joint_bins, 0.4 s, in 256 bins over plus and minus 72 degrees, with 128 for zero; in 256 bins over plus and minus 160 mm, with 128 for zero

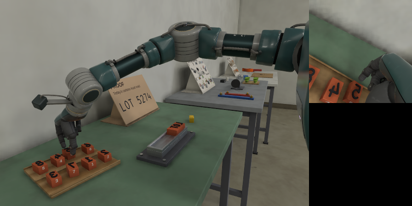R joints 98 1 -116 66 68 -65 92, 674 88 940, 1 1 -100, 96 -27 0, 29, tips 15 16 124, 15 77 125, 6 44 74, -10 40 66, -21 39 60. Torso joints 704. Camera 156 481 1227, 47 -84 -25, -87 -48 -1

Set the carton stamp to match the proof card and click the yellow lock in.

127 128 128 128 127 128 129 79 128 128 128 128 128 128 128 128 128 128 128 128 128 128 128 128
